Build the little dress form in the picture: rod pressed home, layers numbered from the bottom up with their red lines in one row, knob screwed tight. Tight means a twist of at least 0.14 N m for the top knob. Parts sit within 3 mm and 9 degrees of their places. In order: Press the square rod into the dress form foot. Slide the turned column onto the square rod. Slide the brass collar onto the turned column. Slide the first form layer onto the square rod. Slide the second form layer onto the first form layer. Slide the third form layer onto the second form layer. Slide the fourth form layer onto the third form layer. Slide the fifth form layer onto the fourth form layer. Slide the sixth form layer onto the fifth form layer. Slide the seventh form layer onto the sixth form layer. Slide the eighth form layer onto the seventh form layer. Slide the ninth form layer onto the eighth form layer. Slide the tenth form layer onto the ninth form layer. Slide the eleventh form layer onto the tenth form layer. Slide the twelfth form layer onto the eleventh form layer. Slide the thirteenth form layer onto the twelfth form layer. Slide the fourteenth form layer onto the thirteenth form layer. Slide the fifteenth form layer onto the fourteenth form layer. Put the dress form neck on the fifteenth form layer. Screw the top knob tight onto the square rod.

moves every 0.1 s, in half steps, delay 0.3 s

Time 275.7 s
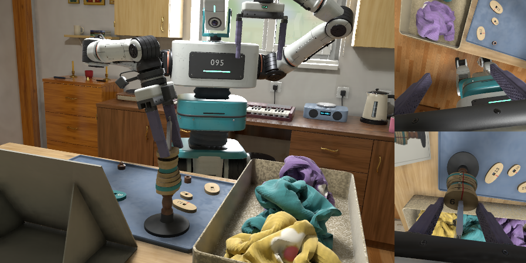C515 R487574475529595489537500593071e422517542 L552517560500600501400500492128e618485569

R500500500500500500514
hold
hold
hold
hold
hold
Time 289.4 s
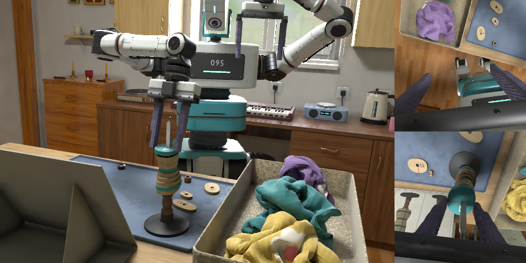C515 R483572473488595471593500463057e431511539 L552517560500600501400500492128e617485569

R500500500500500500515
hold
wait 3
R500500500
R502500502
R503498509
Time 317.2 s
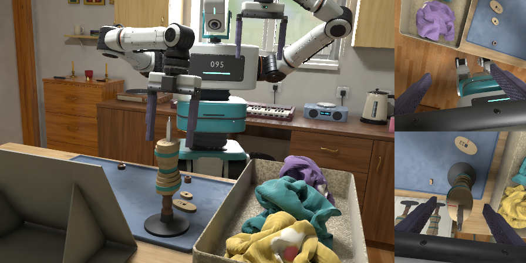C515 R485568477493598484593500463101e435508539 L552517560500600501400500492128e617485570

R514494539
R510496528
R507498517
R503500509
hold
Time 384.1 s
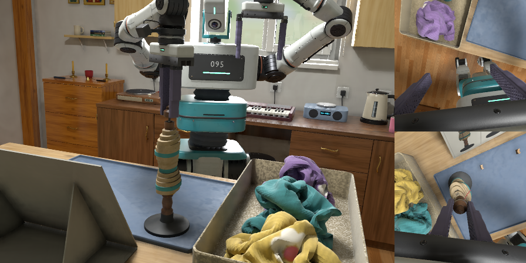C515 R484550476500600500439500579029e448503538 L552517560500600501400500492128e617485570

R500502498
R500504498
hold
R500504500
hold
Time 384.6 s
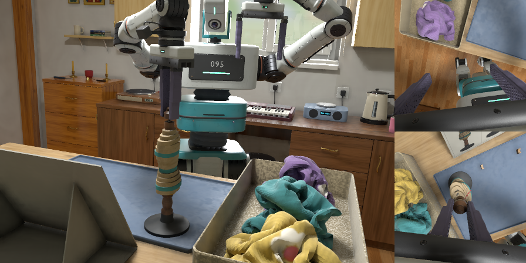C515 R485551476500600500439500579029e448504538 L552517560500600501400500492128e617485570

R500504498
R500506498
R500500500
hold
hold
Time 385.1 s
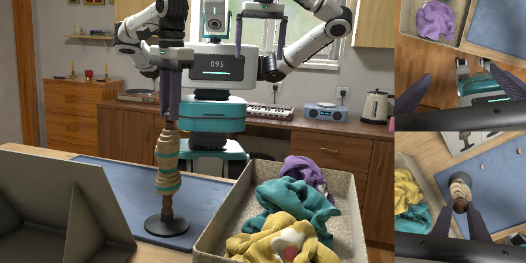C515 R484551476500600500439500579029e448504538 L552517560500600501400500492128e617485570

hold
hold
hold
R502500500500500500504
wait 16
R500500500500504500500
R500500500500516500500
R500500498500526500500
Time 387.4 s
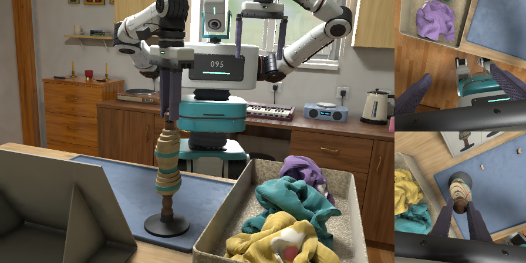C515 R485551476500600500439500579029e448504538 L552517560500600501400500492128e617485570

R500500498500530500500
R500500500500530500500
R500500500500530500500
R500500500500530500500
R502500500500530500500
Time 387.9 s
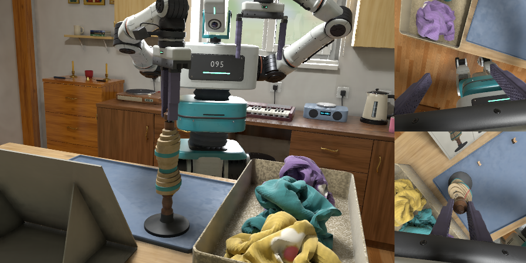C515 R485551476500600500456500590029e448504538 L552517560500600501400500492128e617485570

R500500500500530500500
R500500498500530500500
R500500500500530500500
R502500500500530500500
R502500500500530500500
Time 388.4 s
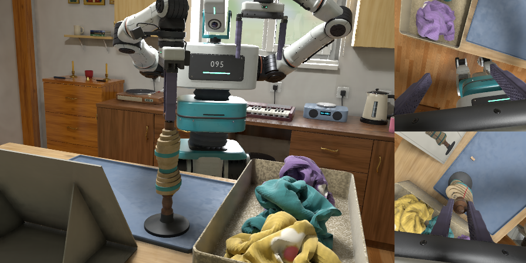C515 R485551476500600500483500599029e448504538 L552517560500600501400500492128e617485570

R502500500500530500500
R500500498500530500500
R500500498500530500500
R502500500500530500500
R502500500500530500500
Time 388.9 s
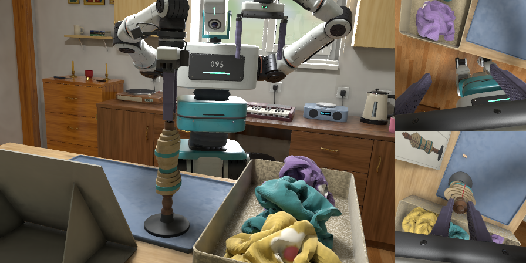C515 R485551476500600500512500599029e448503538 L552517560500600501400500492128e617485570

R500500500500528500500
R500500500500516500500
hold
hold
R502500500500506500500
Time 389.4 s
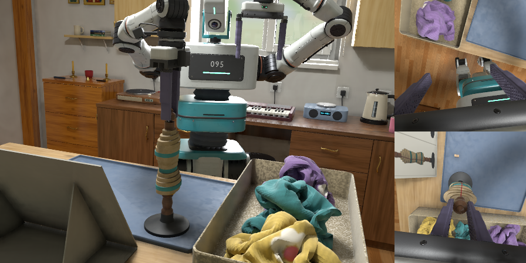C515 R485552476500600500538500592029e448503538 L552517560500600501400500492128e617485570

R502500500500534500500
R502500500500560500500
R502500500500570500500
R502500500500572500500
R500500498500572498500
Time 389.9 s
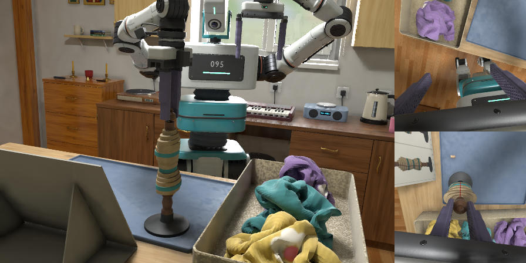C515 R485552476500600500554500584029e448503538 L552517560500600501400500492128e617485570

R500500498500572498500
R502500500500572500500
R502500498500572500500
R500500498500572500500
R500500500500572500500
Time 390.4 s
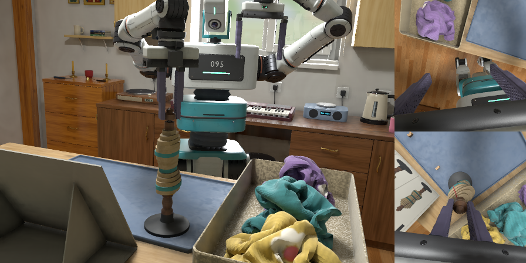C515 R485552476500600500595500530029e448503538 L552517560500600501400500492128e617485570

R500500498498572500500
R500500498500572500500
R500500498500572500500
R502500498500572500500
R500500500500574500500
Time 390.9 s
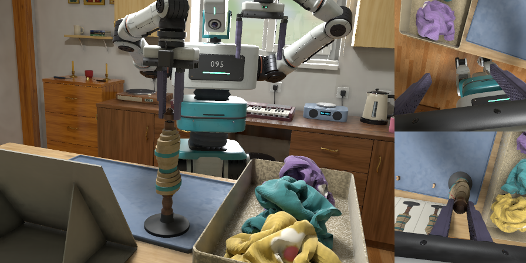C515 R485552475500600500593500463029e448502538 L552517560500600501400500492128e617485570

R500500500498574500500
R500500498500572500500
R500500498500572500500
R500500500500572500500
R500500500500572500500
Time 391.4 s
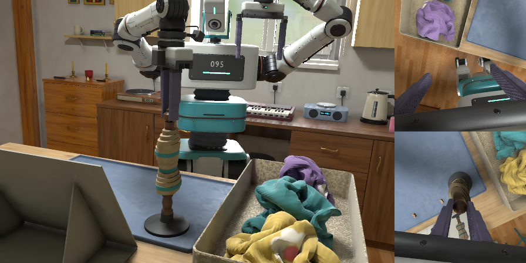C515 R485552475500600500547500412029e448501538 L552517560500600501400500492128e617485570

R500500498500572500500
R500500498500572500500
R500500500500572500500
R500500500500566500500
R500500500500538500500
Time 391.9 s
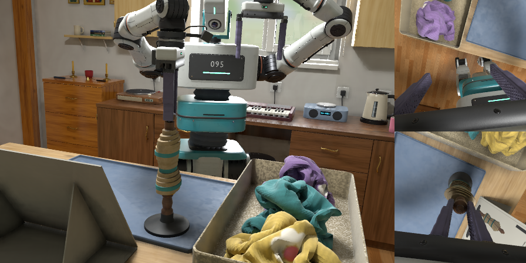C515 R485552475500600500481500402029e448501539 L552517560500600501400500492128e617485570

R500500500500512500500
hold
hold
R500500500500500500516
hold
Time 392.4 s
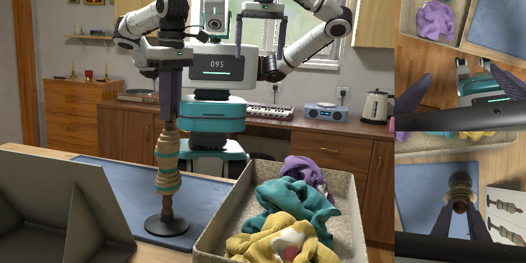C515 R485552475500600500446500416029e448500539 L552517560500600501400500492128e617485570

hold
hold
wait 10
R500500500500494500500
R500500500500472500500
R500500500500450500500
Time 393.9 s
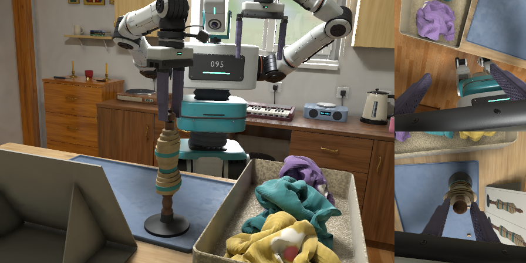C515 R485552475500600500446500416045e448500539 L552517560500600501400500492128e617485570

R500500500500440500500
R500500500500440500500
R500500500500440500500
R498500500500440500500
R500500500500440500500
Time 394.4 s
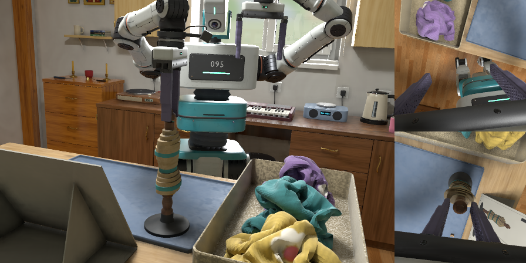C515 R485552475500600500481500402045e448501539 L552517560500600501400500492128e617485570

R500500500500440500500
R500502500500438500500
R500500500500438500500
R500500500500440500500
R500500500500440500500
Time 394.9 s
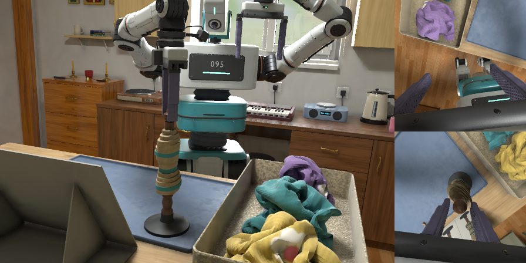C515 R485552475500600500538500407045e448502538 L552517560500600501400500492128e617485570

R500500500500440500500
R500500500500440500500
R500500500500440500500
R500500500500440500500
R500500500500440500500
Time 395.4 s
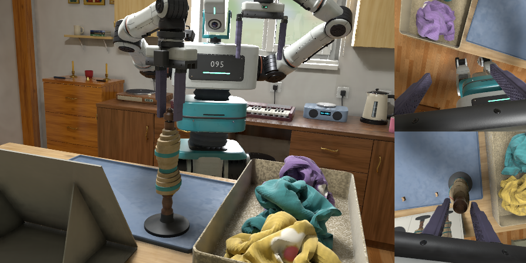C515 R485552475500600500582500443045e448502538 L552517560500600501400500492128e617485570

R500500500500438500500
R500500500500438500500
R500500500500440500500
R500500502500440500500
R500500502500440500500
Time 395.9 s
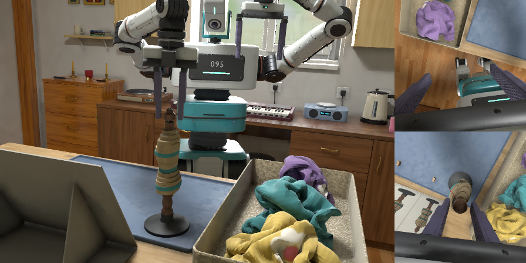C515 R485552475500600500600500498045e448503538 L552517560500600501400500492128e617485570

R500500500500440500500
R500500498500440500500
R500500498500440500500
R500500500500440500500
R500500500500446500500
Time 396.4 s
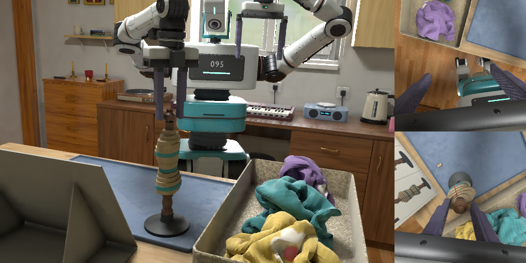C515 R485552476500600500585500553045e448504538 L552517560500600501400500492128e617485570

R500500500500468500500
hold
R500500500500498500500
hold
hold
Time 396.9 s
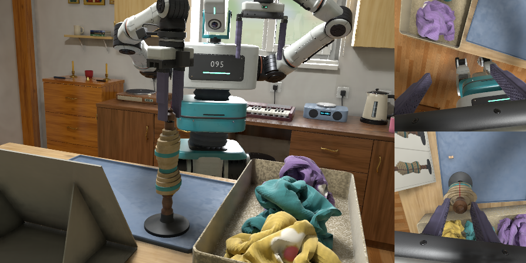C515 R485552476500600500554500584045e448504537 L552517560500600501400500492128e617485570

hold
hold
R500500498500500500494
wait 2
R500500502500500500494
hold
R500500500500500500494
hold
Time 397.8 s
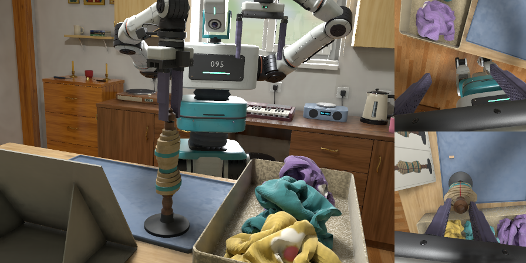C515 R485552476500600500554500584039e448504537 L552517560500600501400500492128e617485570

R500500500500500500494
hold
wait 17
R500500500500508500500
R500500500500538500500
R500500498500566500500
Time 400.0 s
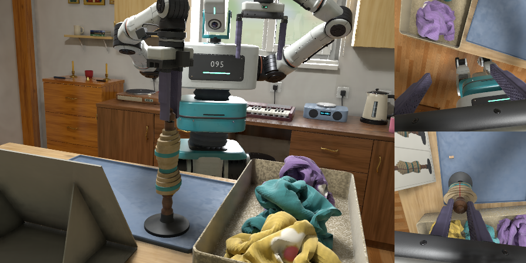C515 R485552476500600500554500584029e448504537 L552517560500600501400500492128e617485570

R502500498500576500500
R502500500500578500500
R500500500500578500500
R500500500500578500500
R502500500498578500500
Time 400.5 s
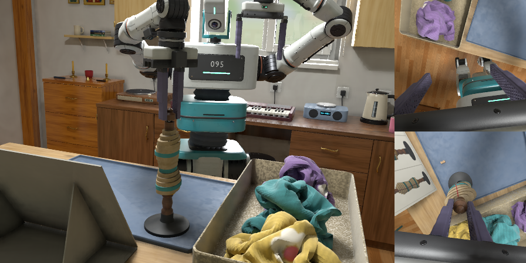C515 R485552476499600500584500555029e448504537 L552517560500600501400500492128e617485570

R502500500498578500500
R500500500500578498500
R500500498500578498500
R500500498500578500500
R500500500500578500500
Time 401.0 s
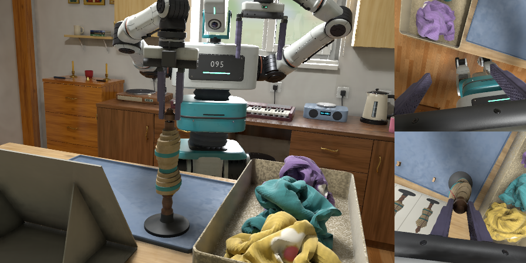C515 R485552476500600500599500484029e448504538 L552517560500600501400500492128e617485570

R500500500500578500500
R500500500500578500500
R500500500500578500500
R500500500500578500500
R500500498500578500500
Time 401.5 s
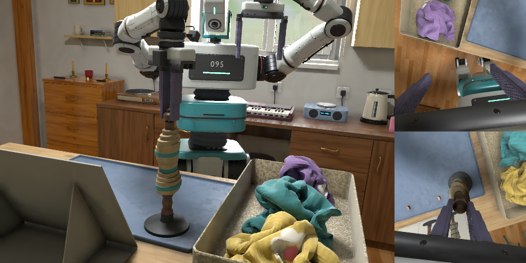C515 R485552475500600500561500421029e448503538 L552517560500600501400500492128e617485570

R500500498500578500500
R500500500500580500500
R500500500500580500500
R500500500500570500500
R500500500500542500500
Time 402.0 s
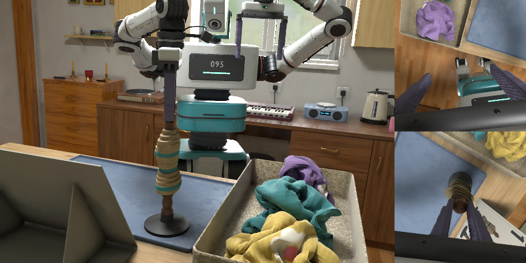C515 R485552475500600500491500400029e448503538 L552517560500600501400500492128e617485570

hold
hold
R500500500500500500516
hold
hold
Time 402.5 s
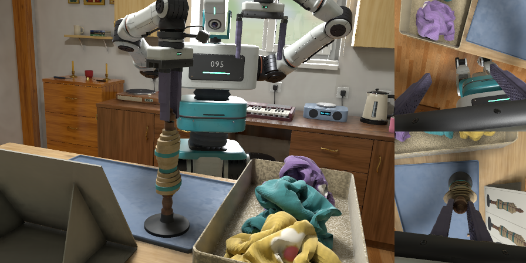C515 R485552475500600500445500416029e448502538 L552517560500600501400500492128e617485570

hold
hold
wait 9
R500500500500494500500
R500500500500472500500
R500500500500450500500
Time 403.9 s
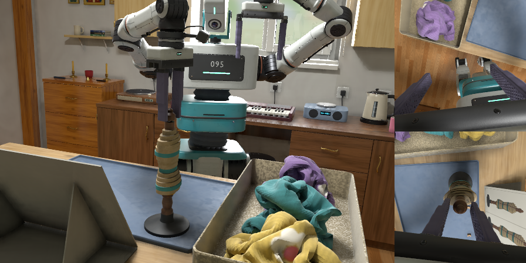C515 R485552475500600500445500416045e448502538 L552517560500600501400500492128e617485570

R500500500500440500500
R500500500500440500500
R500500500500440500500
R500500500500440500500
R500500500500440500500
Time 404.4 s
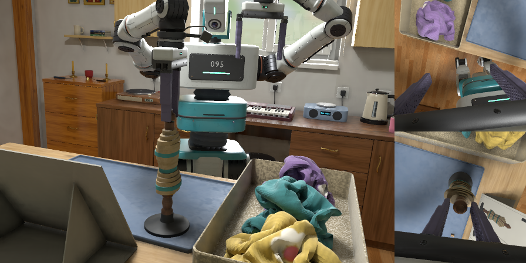C515 R485552475500600500480500402045e448502538 L552517560500600501400500492128e617485570

R500500500500438500500
R500502500500438500500
R500502500500440500500
R500500500500440500500
R500498500500440500500
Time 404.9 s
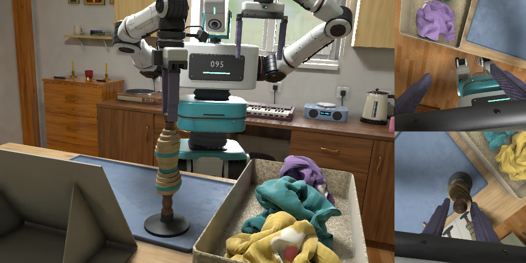C515 R485552475500600500538500407045e448503538 L552517560500600501400500492128e617485570

R500500500500440500500
R500500500500440500500
R500500500500440500500
R500500498500440500500
R500500498500438500500
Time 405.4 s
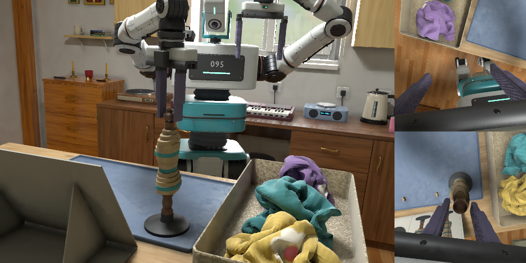C515 R485552475500600500582500443045e448504538 L552517560500600501400500492128e617485570

R500500500500438500500
R500500500500440500500
R500500500500440500500
R500500500500440500500
R500500502500440500500
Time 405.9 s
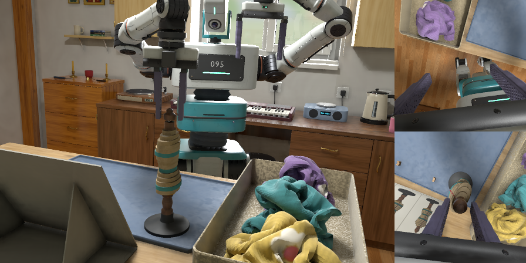C515 R485552475499600500600501498045e448504537 L552517560500600501400500492128e617485570

R500500502500440500500
R500500500500440500500
R498500498500440498500
R498500500500440498500
R498500500500446500500
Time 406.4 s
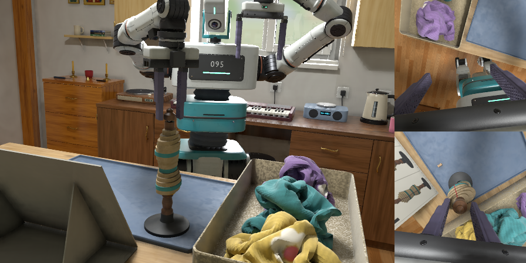C515 R485552476499600500585501553045e448505537 L552517560500600501400500492128e617485570

R500500500500468500500
R502500500500490500500
R502500500500498500500
hold
hold
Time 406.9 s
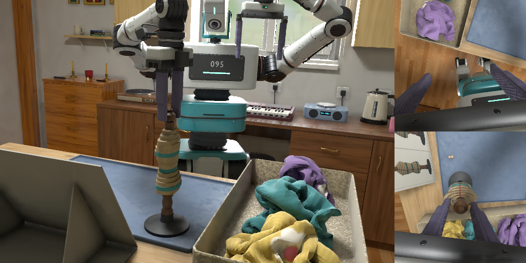C515 R485552476500600500555500584045e447505537 L552517560500600501400500492128e617485570

hold
hold
R500500500500500500494
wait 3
R500500500500500500494
hold
R500500500500500500494
hold
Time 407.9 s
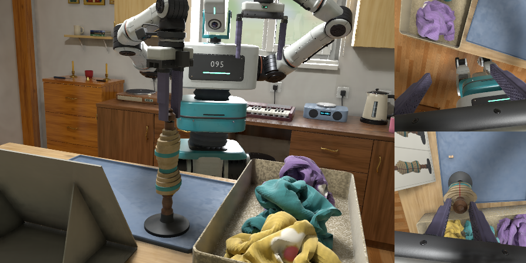C515 R485552476500600500554500584039e447505537 L552517560500600501400500492128e617485570

R500500500500500500494
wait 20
R500500500500508500500
R500500500500538500500
R500500500500566500500
R500500500500576500500
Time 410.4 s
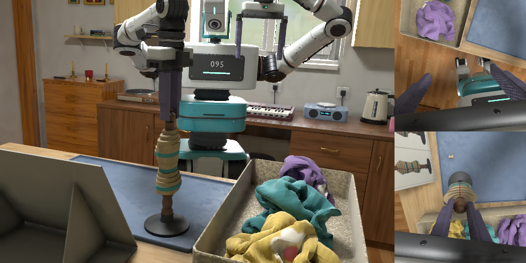C515 R485552476500600500554500584029e447505537 L552517560500600501400500492128e617485570

R500500500500578500500
R500500500500578500500
R500500500500578500500
R500500500500578500500
R500500500500578500500
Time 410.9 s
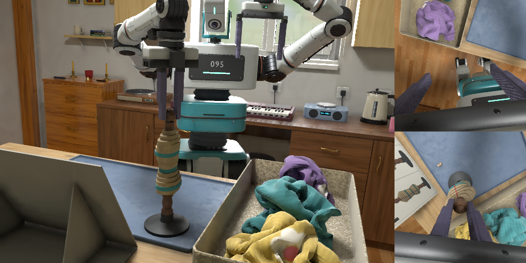C515 R485552476500600500591500542029e447505537 L552517560500600501400500492128e617485570

R500500500500578500500
R500500500500578500500
R500500500500578500500
R500500500500578500500
R500500500500578500500
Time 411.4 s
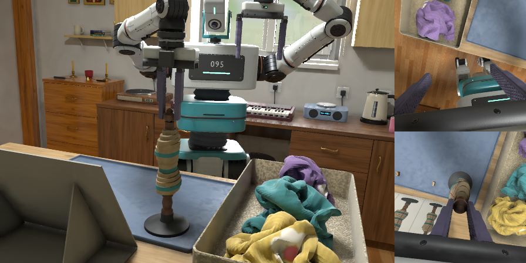C515 R485552475500600500595500469029e447505537 L552517560500600501400500492128e617485570

R500500500500578500500
R500500500500578500500
R500500500500578500500
R500500500500578500500
R500500500500580500500
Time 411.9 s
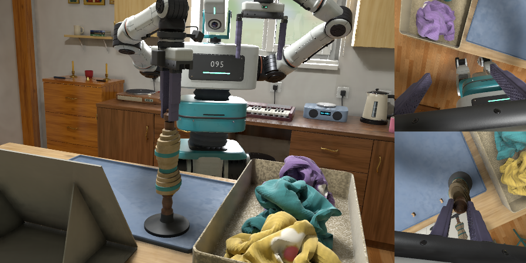C515 R485552475500600500549500413029e447504538 L552517560500600501400500492128e617485570

R500500500500580500500
R500500500500578500500
R500500500500570500500
R500500500500542500500
hold
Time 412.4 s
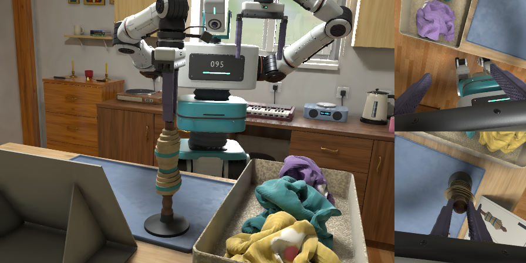C515 R485552475500600500476500403029e447504538 L552517560500600501400500492128e617485570

hold
R500500500500500500516
hold
hold
hold
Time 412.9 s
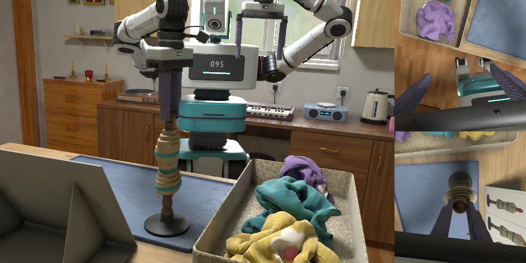C515 R485552475500600500445500416029e447503538 L552517560500600501400500492128e617485570

hold
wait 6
R500500500500494500500
R500500500500472500500
R500500500500450500500
R500500500500440500500
